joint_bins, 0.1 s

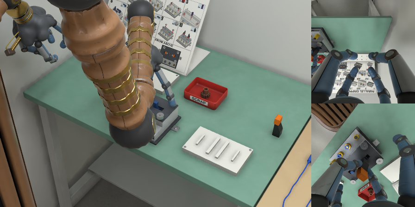R joints 12 12 -52 95 10 -103 33, 518 36 110, 0 0 -100, 99 14 0, 17, tips 0 -17 178, 115 0 177, 0 20 178, -116 0 177. L joints 9 -37 3 144 3 -79 -48, 380 304 221, 46 6 -88, -72 61 -33, 50, tips 0 35 179, 35 0 179, 0 -35 179, -34 0 179. Torso joints 645. Base. Camera -348 -800 1102, 56 50 -66, 67 -74 0

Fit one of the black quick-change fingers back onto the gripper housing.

128 128 128 128 128 128 128 3 128 128 128 128 128 128 128 128 128 128 128 128 128 128 128 128 128 128 128 64 128 128 128 128 128 128 128 128 128 128 128 128 128 128 128 128
